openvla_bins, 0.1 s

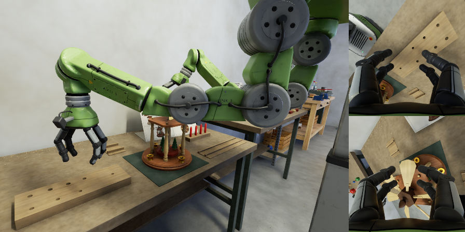R -30 -80 897, -54 84 12, 81 47 35, 47, tips 18 -31 147, 18 31 146, -18 31 146, -18 -31 146. L -268 116 511, -4 97 23, -100 -6 8, 63, tips 19 39 146, 18 -39 147, -18 -39 147, -18 38 146. Base. Camera 1160, 5 -97 -22

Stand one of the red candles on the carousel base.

128 128 130 126 133 128 90 128 131 128 128 126 128 128 127 128 128 129 128 128 128 128 128 128 128 126 128 128 128 128 128 128 128 128 128 128 128 128 128 128 128
